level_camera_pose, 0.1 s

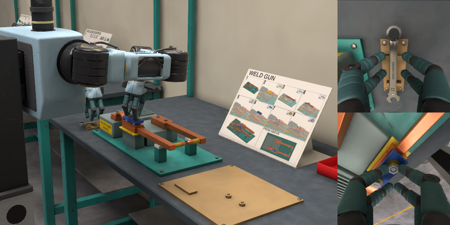R -132 481 1669, -16 99 5, -28 0 -96, 13, tips 18 -15 131, 19 14 131, -19 8 128, -19 -8 128. L -320 571 1946, 0 100 0, -54 0 84, 27, tips 19 22 131, 19 -22 131, -19 -22 131, -19 22 131. Base. Camera 611, 0 27 96, 100 -1 0
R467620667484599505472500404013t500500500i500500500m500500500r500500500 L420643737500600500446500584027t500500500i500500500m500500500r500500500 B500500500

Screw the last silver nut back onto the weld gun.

R468620670490598514418500443000t500503499i500494498m500501501r500499501 Li500499500m500499500r500501501
